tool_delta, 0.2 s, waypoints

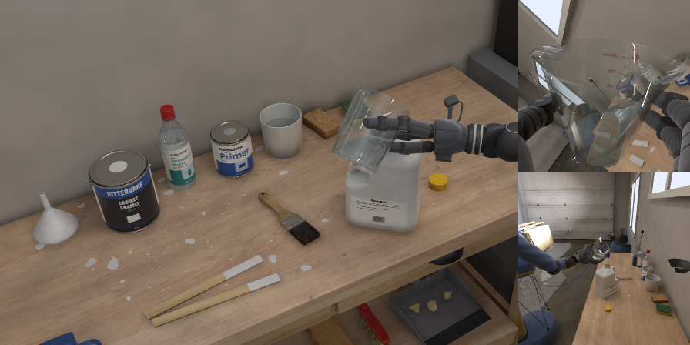R 156 840 1121, -96 -1 26, 16 77 62, 107, tips 0 -65 177, 15 65 178, -15 64 178. Camera 1174, -6 64 77, 99 10 0

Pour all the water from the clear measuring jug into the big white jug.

R500510516504504508485t500533497i500475500m500473499
